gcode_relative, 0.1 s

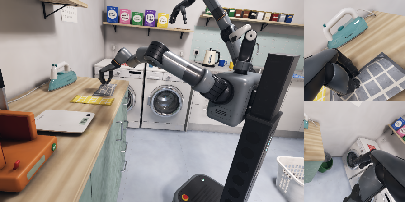R 534 -53 1361, 0 0 -100, 100 0 0, 96, tips 17 -13 122, 29 106 124, 6 107 125, -18 107 121. L 728 368 951, 6 -1 -100, -69 -72 -4, 0, tips 17 -40 122, 24 -56 124, 6 -57 124, -13 -52 121. Camera -252 971 1282, 63 -68 -36, -71 -70 9

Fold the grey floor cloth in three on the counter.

T2 G91 G1 X-5.7 Y-6.3 Z7.0 A-0.3 B0.4 C0.0 S0.0
